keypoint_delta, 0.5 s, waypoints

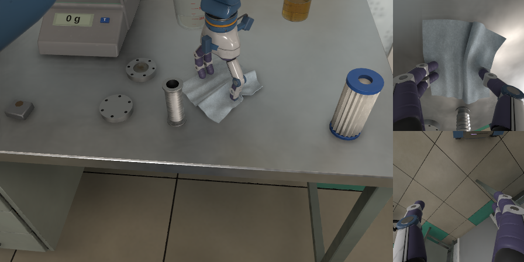R 438 473 106, 0 100 0, -63 0 78, 126, tips 0 -75 146, 12 74 147, -12 74 147. L 30 549 595, 0 100 1, 61 1 -80, 76, tips 0 47 145, 12 -46 147, -12 -46 146. Camera 565, -3 77 64, 100 4 0

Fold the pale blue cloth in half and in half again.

R500500501501500499501501499 L512503501517501528477500471t500499501i500500500m500500500
